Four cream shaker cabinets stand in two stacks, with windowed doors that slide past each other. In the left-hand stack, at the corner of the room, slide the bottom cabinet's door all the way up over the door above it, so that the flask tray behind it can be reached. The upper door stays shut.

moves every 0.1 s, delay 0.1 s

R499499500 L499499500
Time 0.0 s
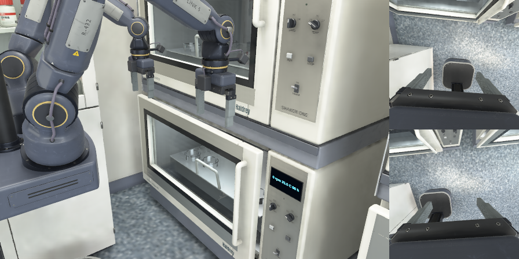C522 R516578455500600500559500419110e464481410 L455584539500600500559500419110e391480536

R499502501501499499500
R499506502502498498497
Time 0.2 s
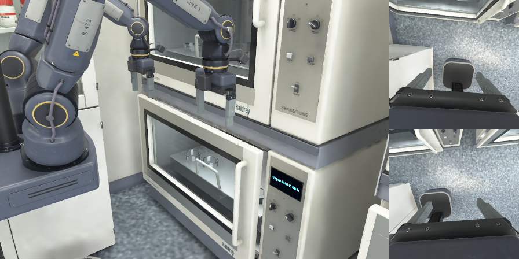C522 R516578455500600500559500419110e464481410 L455584539500600500559500419110e391480536

R499513505503496495500
R500521509505493492497
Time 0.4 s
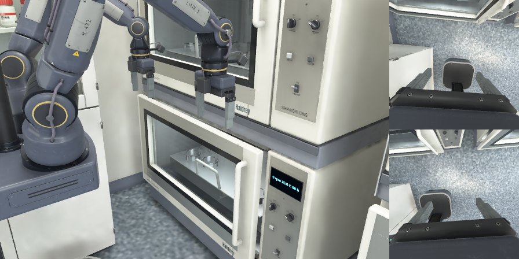C522 R516580456502600502561500421107e464481410 L455584539500600500559500419110e391480536

R500528511508491491500
R500533514510490489497
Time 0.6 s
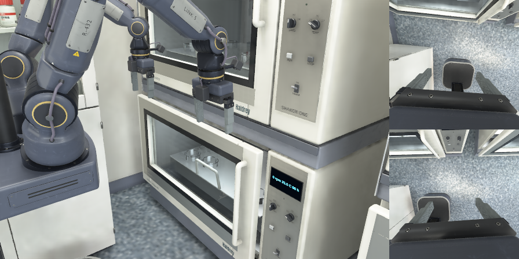C522 R517585458508599507566500424104e465482410 L455584539500600500559500419110e391480536

R500535516511490488500
R500537517512490489497
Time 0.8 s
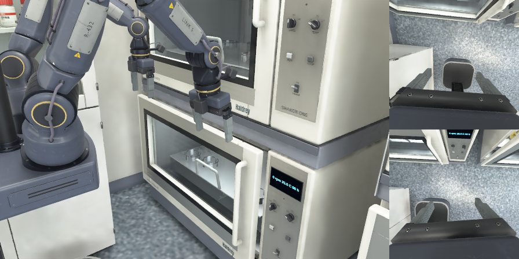C522 R517593461516598515571500430101e467483410 L455584539500600500559500419110e391480536

R501536517513491489500
R500536518513491489497
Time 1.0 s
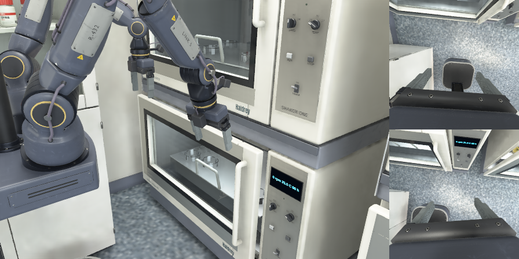C522 R517602465522594526576500435098e471485411 L455584539500600500559500419110e391480536

R499535520513492490500
R499536521514494490497
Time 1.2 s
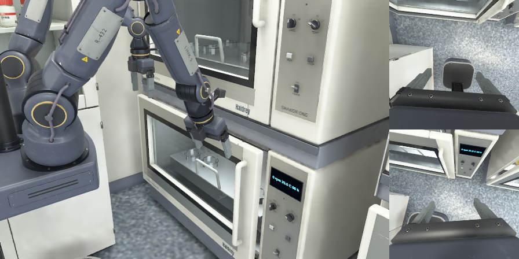C522 R517610469527589536580500440095e476489414 L455584539500600500559500419110e391480536

R501533520514496490500
R502533519513497490497
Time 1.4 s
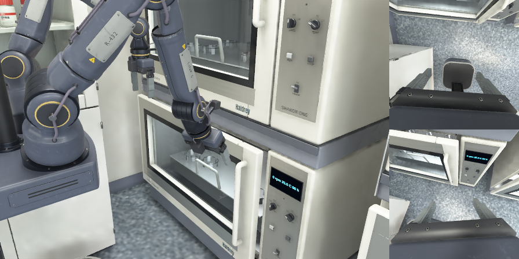C522 R517618474531583547583501444092e483493423 L455584539500600500559500419110e391480536

R503533519513498490500
R503534521514499490497
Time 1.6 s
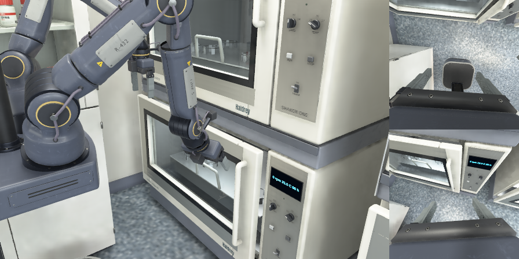C522 R518625479536575556584500446089e489501431 L455584539500600500559500419110e391480536

R504532521514501491500
R503532522514503491497
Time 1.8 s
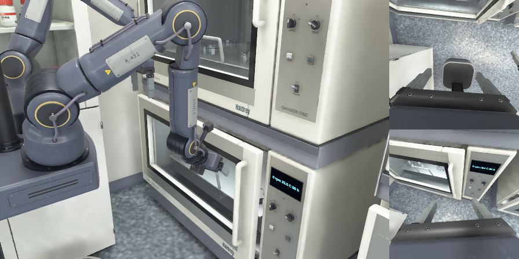C522 R519632483540566563584500446086e496513435 L455584539500600500559500419110e391480536

R504531523514504490500
R506530524513505490497
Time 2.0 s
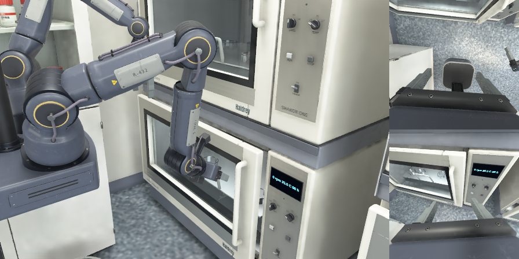C522 R520639488546556569583500444083e502526439 L455584539500600500559500419110e391480536

R507529525513507490500
R507527526513508490497
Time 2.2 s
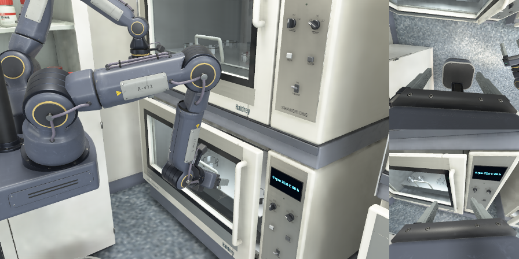C522 R521646494553546572581500441080e505540441 L455584539500600500559500419110e391480536

R508525527513509489500
R510523527512510489497
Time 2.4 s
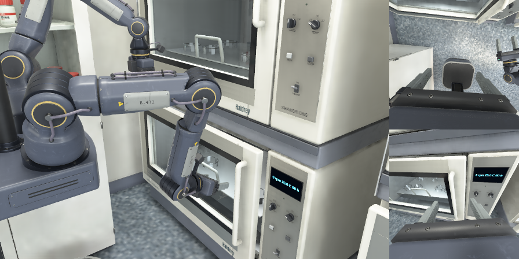C522 R523652500560534572577500436077e506554444 L455584539500600500559500419110e391480536

R510520528511510489500
R511517528510510489500
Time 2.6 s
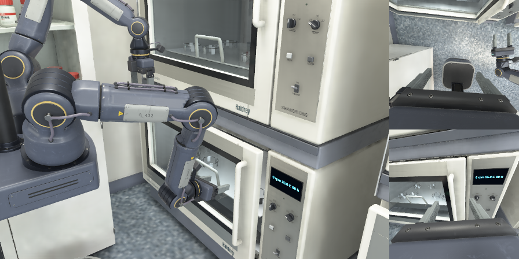C522 R525657506568522570572500430074e504567447 L455584539500600500559500419110e391480536

R510513525509509490500
R509509522507508492500
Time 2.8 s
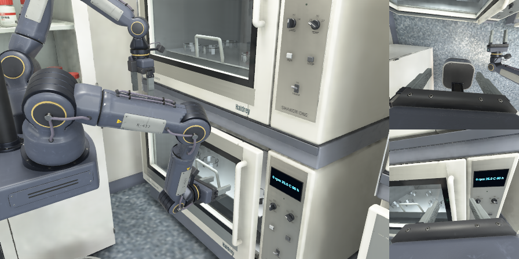C522 R528661512574511566567500425074e500578450 L455584539500600500559500419110e391480536

R507504516505507494500
R505502511503505496503
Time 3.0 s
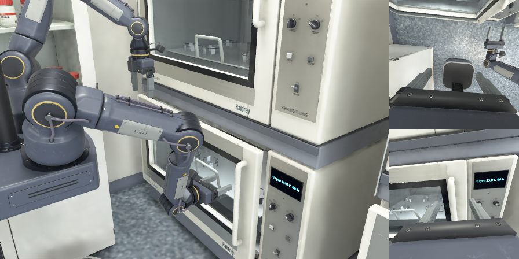C522 R530662516578503562562500422074e496586453 L455584540500600500559500419110e391480536

R503501506501502498500
hold
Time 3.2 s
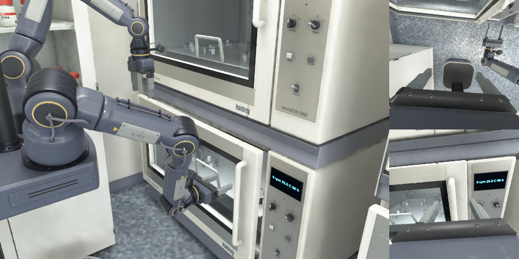C522 R531663518580500560560500420075e493590455 L455584540500600500559500419110e391480536

R499499500500500500494
hold
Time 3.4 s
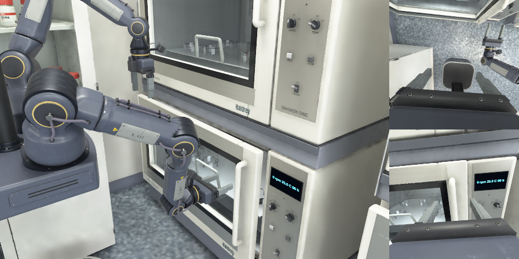C522 R531663518580500560560500420077e493590455 L455584540500600500559500419110e391480536

hold
R500499500500500500504
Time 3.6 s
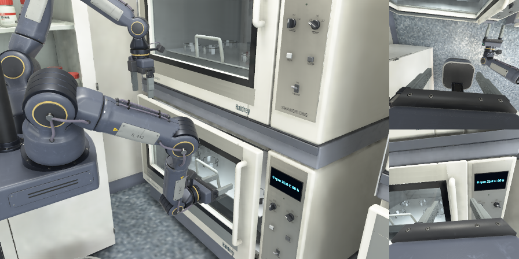C522 R531663518580500560560500420077e493590455 L455584540500600500559500419110e391480536

hold
hold
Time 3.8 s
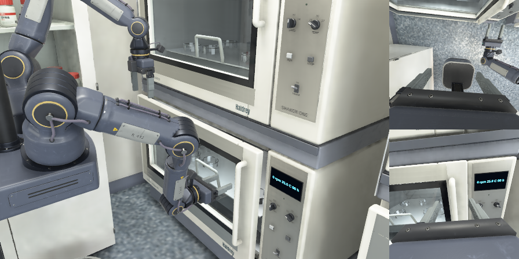C522 R531663518580500560560500420071e493590455 L455584540500600500559500419110e391480536

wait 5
R507499506501500500495
R517499512501500500486
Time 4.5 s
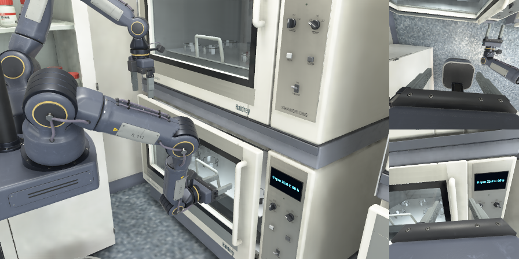C522 R531663518580500560560500420071e493590455 L455584540500600500559500419110e391480536

R525499518500501500500
R529500521500501500478
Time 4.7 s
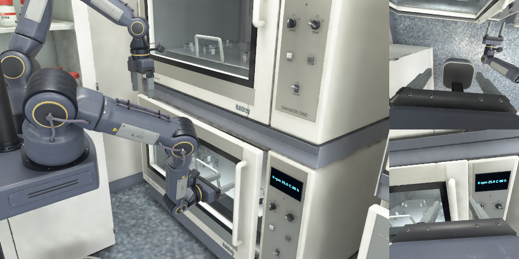C522 R534663521580500560560500420071e492591456 L455584540500600500559500419110e391480536

R529500521
R527499519499501500494
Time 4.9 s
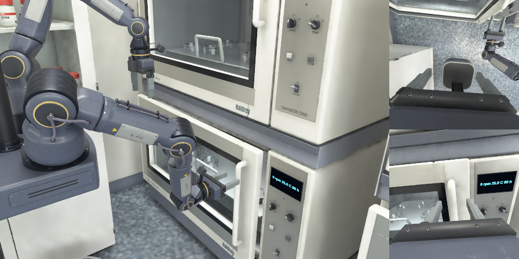C522 R541663526581499559559500419053e490592458 L455584540500600500559500419110e391480536

R520499514
R512500509
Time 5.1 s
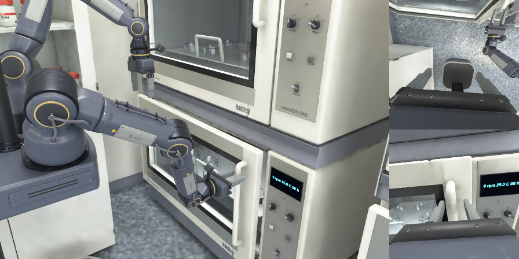C522 R547663530581499559559500419047e488594461 L455584540500600500559500419110e391480536

R506499504
hold
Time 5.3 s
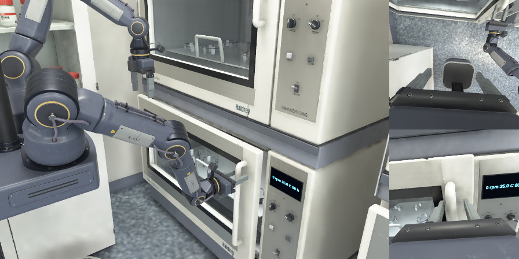C522 R550663533581500558558499419047e486596462 L455584540500600500559500419110e391480536

hold
R499499499500500500460
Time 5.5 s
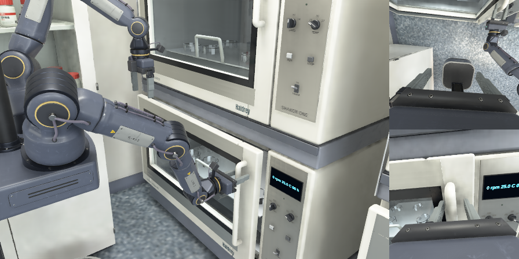C522 R551663533581500558558500419047e486596462 L455584540500600500559500419110e391480536

R499499499500500500460
R499499500500500500460
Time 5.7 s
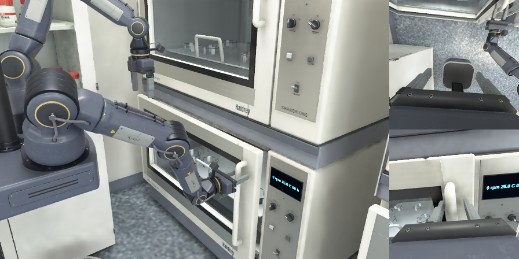C522 R551663533581500558558500419046e486596462 L455584540500600500559500419110e391480536

R499499500500500500462
hold
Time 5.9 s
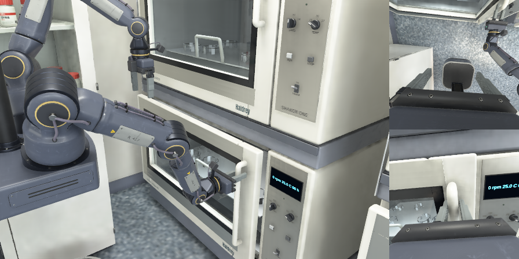C522 R550663534581500559559500419022e486596462 L455584540500600500559500419110e391480536

hold
L499500499
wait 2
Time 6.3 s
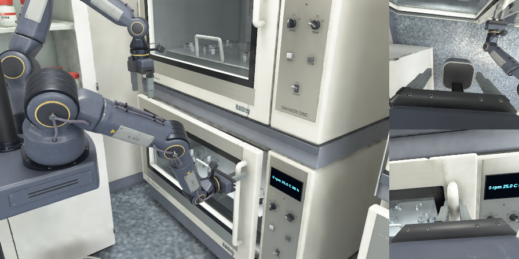C522 R550663534581500559559500419022e486596463 L455584540500600500559500419110e391480536

L500499499
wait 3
R503495495
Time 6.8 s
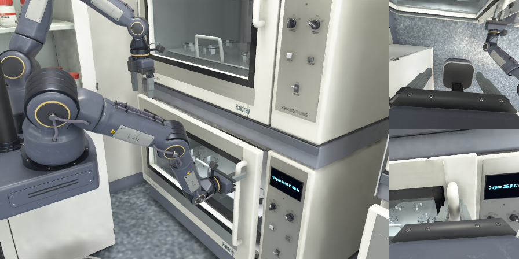C522 R550663534581500559559500419022e486596463 L455584540500600500559500419110e391480536

R503489495
R503477495
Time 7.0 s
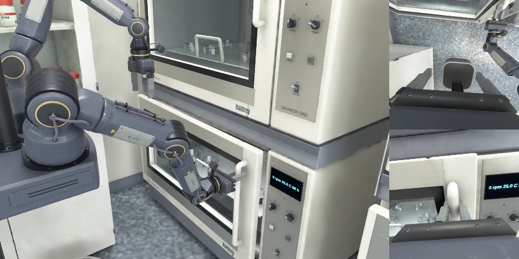C522 R550663534581501559559500419022e486596462 L455584540500600500559500419110e391480536

R503465495
R503454495501501499500
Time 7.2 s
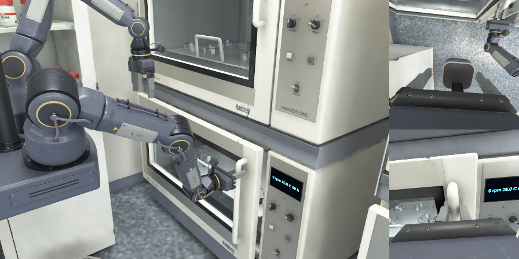C522 R550659534581501559559500419022e489592462 L455584540500600500559500419110e391480536

R503449495
R503445495
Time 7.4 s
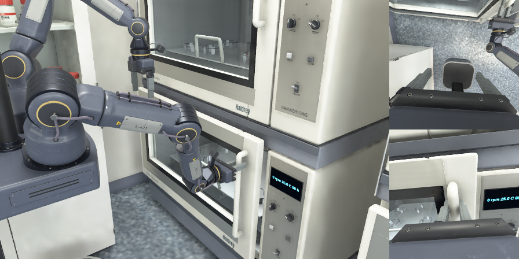C522 R550650534581502559559500419022e494583461 L455584540500600500559500419110e391479536

R503441496
R503439496
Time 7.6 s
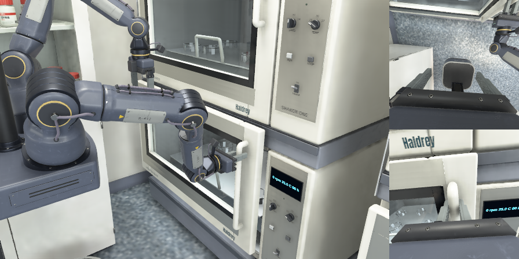C522 R550639534581502559559500419022e498572460 L455584540500600500559500419110e391479536

R503438495e510453487
R503439495
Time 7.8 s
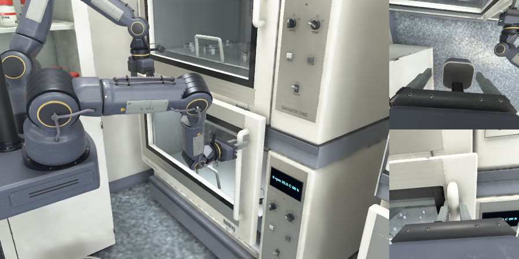C522 R550626534581502559559500419022e500561458 L455584540500600500559500419110e391479536

R503439495
R503438495
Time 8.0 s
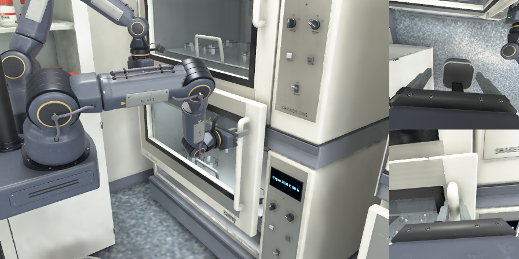C522 R550615534581503559559500419022e502551455 L455584540500600500559500419110e391480536

R503439495 L499499498
R503440495
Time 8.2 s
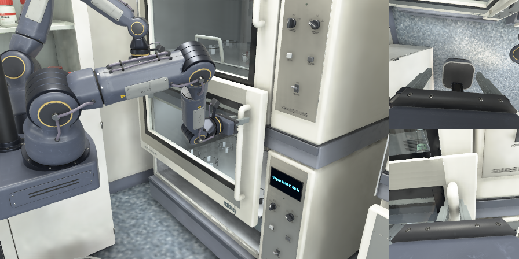C522 R550602534581502559559500419022e502540453 L455584540500600500559500419110e391480536

R503441495
R503442495
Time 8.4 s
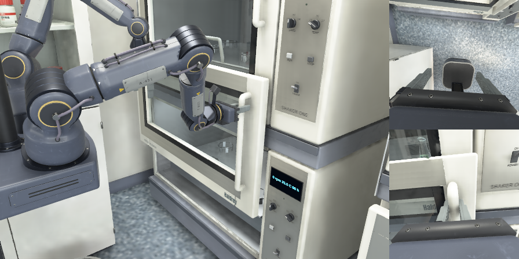C522 R550591534581503559559500419022e500531451 L455584540500600500559500419110e391480536

R503445495e491468485
R503451495
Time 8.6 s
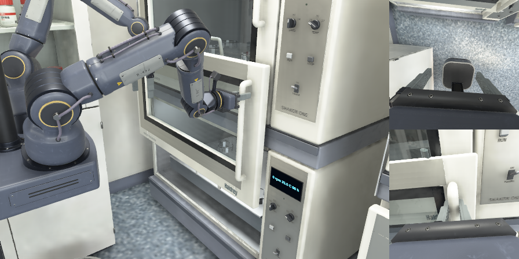C522 R550580534581502559559500419022e498521448 L455584540500600500559500419110e391480536

R503457495
R503463495
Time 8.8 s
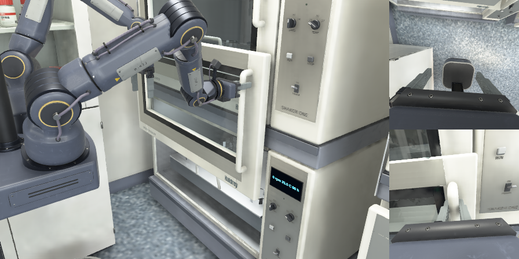C522 R550571534581502559559500419022e496515445 L455584540500600500559500419110e391479536

R503470495
R503478495
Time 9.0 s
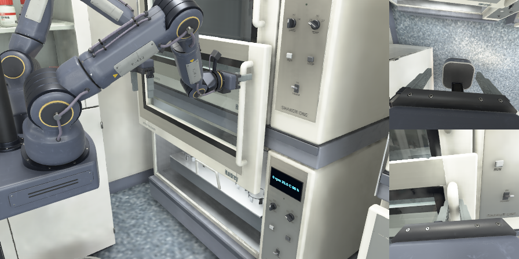C522 R550564534581502559559500419022e493510443 L455584540500600500559500419110e391480536

R503484495
hold
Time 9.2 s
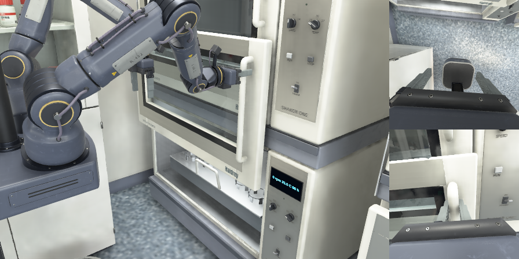C522 R550561534581502559559500419022e492508442 L455584540500600500559500419110e391480536

hold
R503493495501501498528
hold
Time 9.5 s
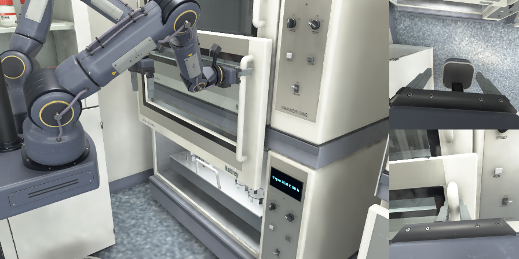C522 R550561534581502559559500419022e492507442 L455584540500600500559500419110e391480536

hold
hold
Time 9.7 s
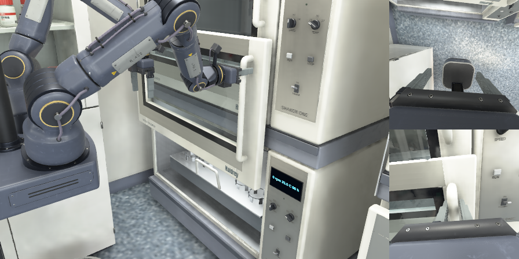C522 R551559533581501558558500419033e492507441 L455584540500600500559500419110e391480536

R500500500
hold
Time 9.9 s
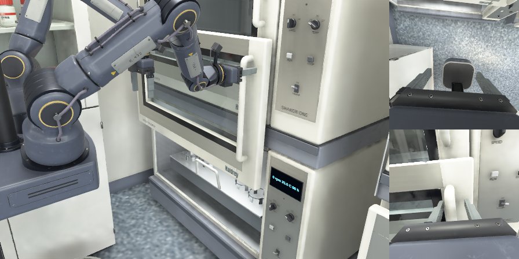C522 R551559532581500558558500419050e492507441 L455584539500600500559500419110e391480536

R498499499500500500519 L499499500
R491499494
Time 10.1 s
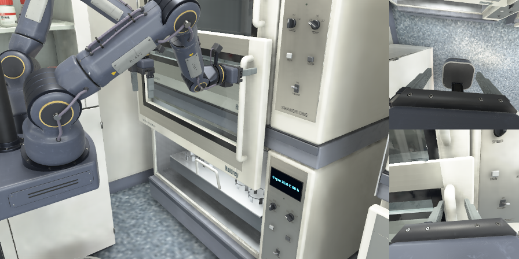C522 R551559533581500558558500419057e492507441 L455584540500600500559500419110e391480536

R483499488501500500521
R473499481
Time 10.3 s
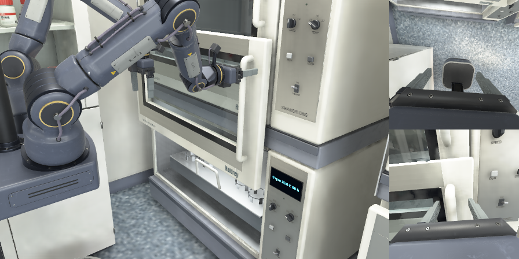C522 R548559531581500558558500419076e491506441 L455584540500600500559500419110e391480536

R465498476500500500519
R461498473
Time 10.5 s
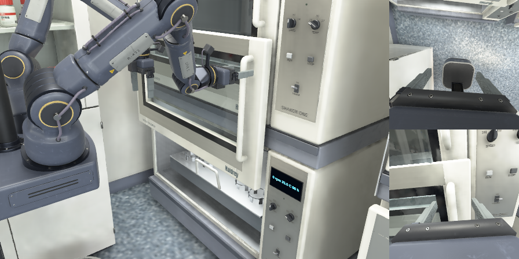C522 R542559527581500559559500419092e490504438 L455584539500600500559500419110e391480536

R463499474500500500511e493490489
R471500480e496494491
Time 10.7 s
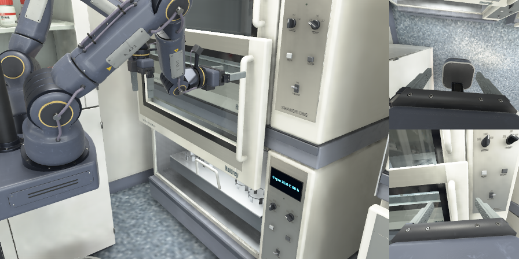C522 R534559521581500559559500419109e488500436 L455584539500600500559500419110e391480536

R479500485
R490499493
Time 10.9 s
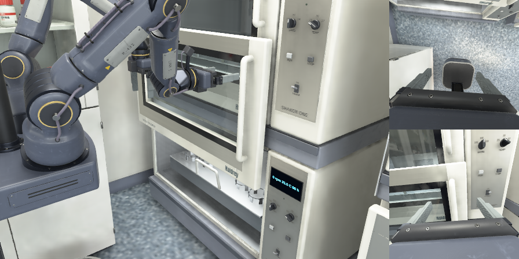C522 R528559516581500559559500419110e487499433 L455584539500600500559500419110e391480536

R496499498
hold
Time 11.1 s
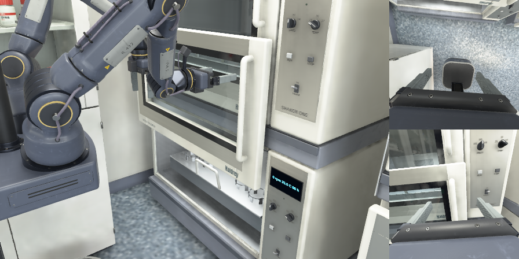C522 R526559515581500559559500419110e486498433 L455584539500600500559500419110e391480536

hold
hold
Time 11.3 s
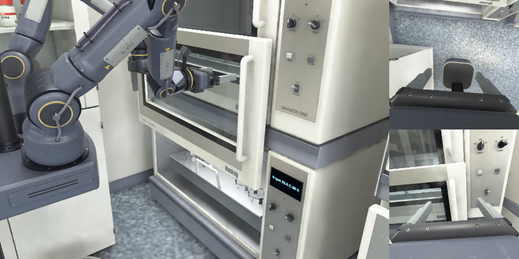C522 R526559515581500559559500419110e486498433 L455584539500600500559500419110e391480536

hold
hold
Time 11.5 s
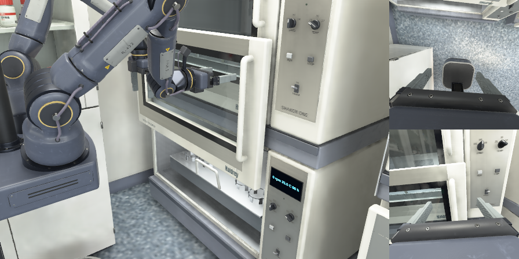C522 R526559515581500559559500419110e486498433 L455584539500600500559500419110e391480536

hold
hold
